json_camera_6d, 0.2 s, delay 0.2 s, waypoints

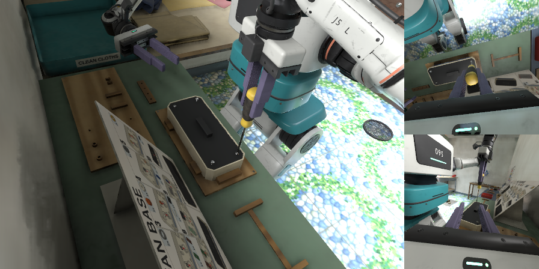R -98 -208 768, 73 59 -35, -67 51 -54, 44. L 105 -61 566, -9 67 74, 39 71 -60, 29. Base. Camera 583, 9 -67 -74
{"right": {"position": [-0.098, -0.208, 0.768], "rotation": [0.140, -0.626, -0.767, -0.666, 0.513, -0.541], "gripper": 0.044}, "left": {"position": [0.105, -0.061, 0.566], "rotation": [0.919, -0.233, 0.318, 0.385, 0.705, -0.595], "gripper": 0.029}, "base": [0.000, 0.000, 0.000]}

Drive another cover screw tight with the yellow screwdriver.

{"right": {"position": [-0.098, -0.208, 0.768], "rotation": [0.153, -0.622, -0.768, -0.663, 0.512, -0.547], "gripper": 0.044}, "left": {"position": [0.105, -0.062, 0.565], "rotation": [0.436, -0.642, 0.631, 0.896, 0.375, -0.237], "gripper": 0.000}, "base": [0.000, 0.000, 0.000]}
